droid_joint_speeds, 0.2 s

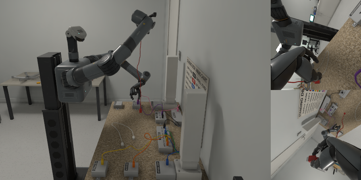R joints 102 51 -50 72 -48 63 -33, 531 95 737, 10 96 26, 13 25 -96, 7, tips 17 28 124, 25 59 125, 6 45 64, -14 43 56. L joints 68 79 -98 86 -24 84 7, 453 226 161, 11 -62 -77, 91 38 -18, 19, tips 16 -22 124, 26 -71 125, 6 -44 75, -13 -40 66. Torso joints 648. Base. Camera 497 -1399 808, -3 94 -34, 100 3 0

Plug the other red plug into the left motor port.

[0.00, 0.00, 0.00, 0.00, 0.00, 0.00, 0.00, 1.00, 0.000, 0.000, 0.000, 0.000, 0.000, 0.000, 0.000, 0.000, 0.000, 0.000, 0.000, 0.000, 0.04, -0.46, 0.03, -0.30, -0.07, 0.09, -0.04, 0.81, 0.000, 0.000, 0.000, 0.000, 0.000, 0.000, 0.000, 0.000, 0.000, 0.000, 0.000, 0.000, 0.000, 0.000, 0.000, 0.00]
